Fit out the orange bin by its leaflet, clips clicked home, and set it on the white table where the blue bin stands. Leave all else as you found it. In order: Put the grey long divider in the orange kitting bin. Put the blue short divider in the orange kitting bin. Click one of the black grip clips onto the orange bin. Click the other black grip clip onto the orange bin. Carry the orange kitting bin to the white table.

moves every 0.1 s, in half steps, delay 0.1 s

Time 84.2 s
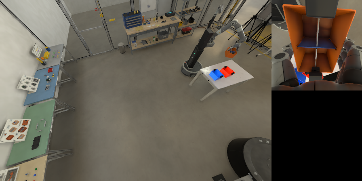C560 R999896706500600500594500465138t500419676i530580678m500580678r470580678e982773765

B547499479
B543499481
B539499481
R499496502 B535499483
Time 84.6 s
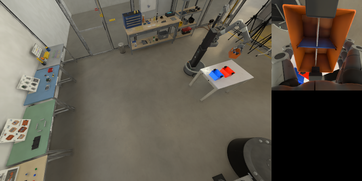C560 R999896699500600500591500460138t500419676i530580678m500580678r470580678e996773762

B531499485
B527499488
B522499491
Rt500529504i500484503m500475504 B518499493
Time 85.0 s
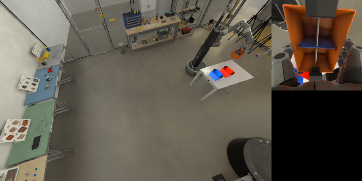C560 R999896692500600500589500455138t500419676i530580678m500580678r470580678e999773758

B513499494
B508499496
B504499497
hold
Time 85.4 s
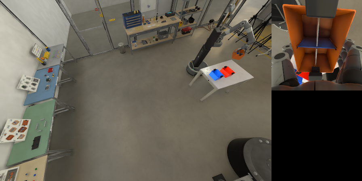C560 R999896690500600500589500454138t500419676i530580678m500580678r470580678e999773757

hold
R501506484500492500500 B500500500
R501516465500484500500
R501528444500478500500
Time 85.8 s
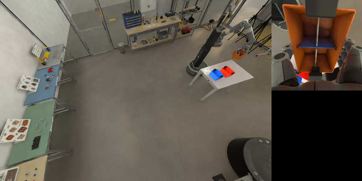C560 R999897687500600500591500457138t500419676i530580678m500580678r470580678e999775754

R501536431500470500500
R501540423498466499500
R502542419499466497500
R502542419499466497500
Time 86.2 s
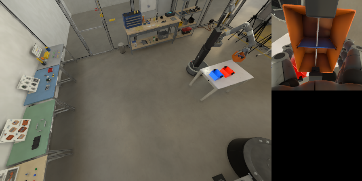C560 R999906672500600501598500480138t500419676i530580678m500580678r470580678e999784739

R502542419498466499500
R502542419498466499500
R502542419498466499500
R500548420499466497500
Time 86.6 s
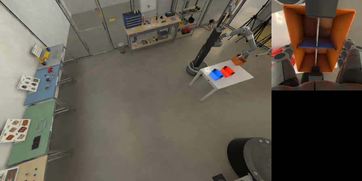C560 R999916653500600501600500507138t500419676i530580678m500580678r470580678e999798724

R501554423499468497500
R503562438498478499500
R502564454496488499500
R501548475
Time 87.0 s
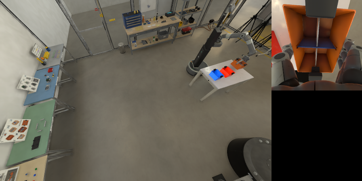C560 R999930638500600501596500528137t500419676i530580678m500580678r470580678e999815712

R502528488499498497500
R501512496
hold
hold
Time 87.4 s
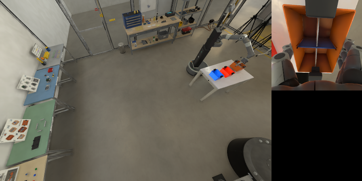C560 R999936635501600501596499530138t500419676i530580678m500580678r470580678e999819710

hold
hold
hold
R500498500
R500504500
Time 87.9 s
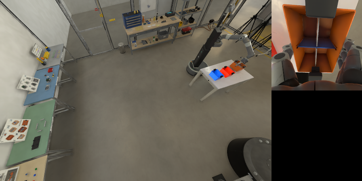C560 R999936635501600501596499529138t500419676i530580678m500580678r470580678e999818711

R500508500
R500508500
R500506500
R499506502
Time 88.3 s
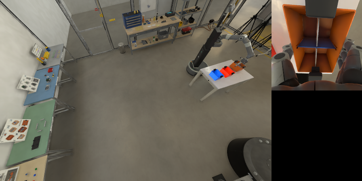C560 R999938635501600501596499529138t500419676i530580678m500580678r470580678e999820710

R500508500
R500508500
R500508500
R499508502
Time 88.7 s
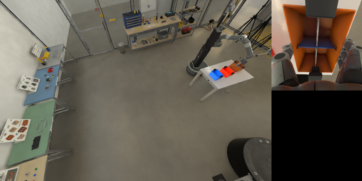C560 R999941635501600501596499529138t500419676i530580678m500580678r470580678e999821710

R499496502
hold
hold
hold
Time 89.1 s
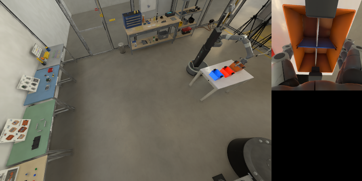C560 R999941635501600501596499529138t500419676i530580678m500580678r470580678e999821710

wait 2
R498498499t500518504i500491502m500485503r500490502
Rt500503501i500498501m500498501r500498501
R500496500t500499500i500501500m500501500r500501500
Rt500498500i500502500m500502500r500502500
Rt500497500i500503500m500503500r500503500
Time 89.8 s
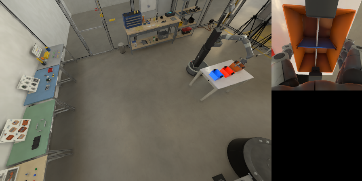C560 R999941635501600501596499529142t500416676i530582678m500582678r470582678e999821710

R499494502t500495501i500505501m500505501r500505501
R499478502t500493501i500507500m500507500r500507500
R500456500t500494500m500506500r500506500
R500426500
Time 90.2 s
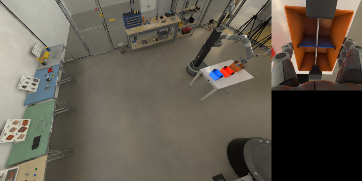C560 R999937635501600500596499529152t500409676i530589678m500589678r470588678e999818711

R499408502
R499404502
R500412500
R500434500
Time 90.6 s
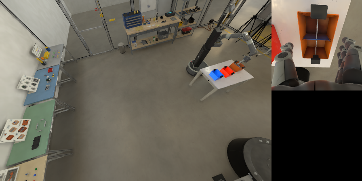C560 R999917635501600500596499529152t500407676i530590678m500591678r470591678e999808715

R500460500
R500482500
hold
hold
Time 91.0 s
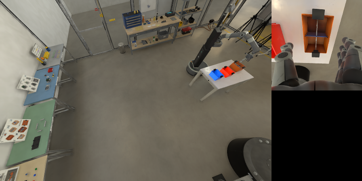C560 R999909635501600500596499529152t500407676i530590678m500591678r470591678e999806717

hold
hold
hold
hold
